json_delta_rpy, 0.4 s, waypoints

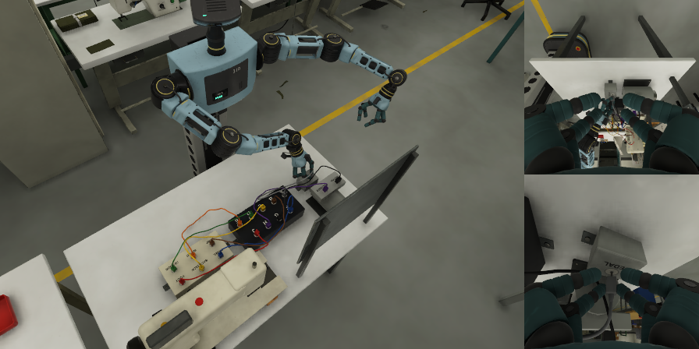R 468 186 74, 46 20 -86, -42 91 -2, 20, tips 19 -19 109, 19 18 108, -19 13 129, -19 -14 130. L 480 488 254, 0 -50 -87, 100 -1 1, 24, tips 19 20 109, 19 -20 109, -19 -21 131, -19 21 131. Base. Camera 954 -541 1306, -41 38 -83, 61 79 6

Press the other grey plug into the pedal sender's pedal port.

{"right": {"position": {"x": 0.8, "y": 0.1, "z": -4.1}, "grip": 0.19, "thumb": {"thumb_x": 0.0, "thumb_y": 0.0, "thumb_z": 0.1}, "index": {"index_x": 0.0, "index_y": -0.1, "index_z": 0.8}, "middle": {"middle_x": 0.0, "middle_y": -14.8, "middle_z": -6.9}, "ring": {"ring_x": 0.0, "ring_y": 15.8, "ring_z": -6.9}}, "left": {"position": {"x": -0.1, "y": 0.0, "z": -0.1}, "rotation": {"roll": 0.1, "pitch": 0.0, "yaw": 0.0}, "index": {"index_x": 0.0, "index_y": 0.4, "index_z": 0.0}, "middle": {"middle_x": 0.0, "middle_y": 0.1, "middle_z": -0.8}, "ring": {"ring_x": 0.0, "ring_y": 0.3, "ring_z": -0.3}}, "base": {"forward": -0.1, "left": 0.0, "turn_left": 0.0}}
